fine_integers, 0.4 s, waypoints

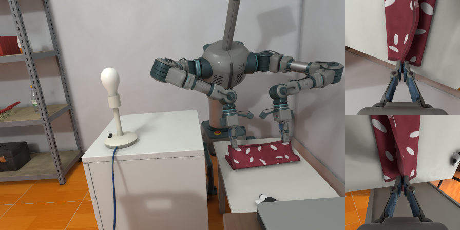R 554 -97 533, 34 1 -94, 94 2 34, 4. L 552 145 529, 34 1 -94, -94 -2 -34, 3. Base. Camera 1527 -421 1031, -95 6 -32, 9 99 -9
55426,-9716,53297,20168,20528,3715,402,55214,14453,52866,-20546,20081,-3556,277,0,0,0

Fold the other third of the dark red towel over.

52755,-9766,48738,19683,20012,4571,1414,52600,14268,48464,-20013,19555,-4316,1287,1,8,2
